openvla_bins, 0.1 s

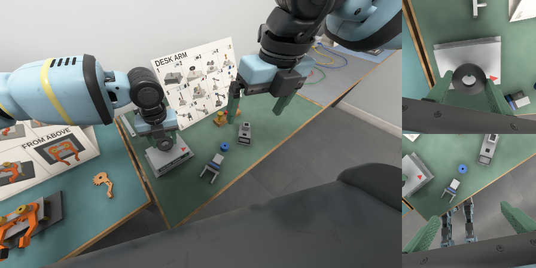R 125 -48 310, 0 62 79, 97 -19 15, 110. L -126 28 463, 0 63 78, 97 -20 16, 58. Base. Head -14 52. Camera 484, 0 -62 -79

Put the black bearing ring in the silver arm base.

128 128 128 128 128 128 255 128 128 128 128 128 128 112 128 128 128 128 128
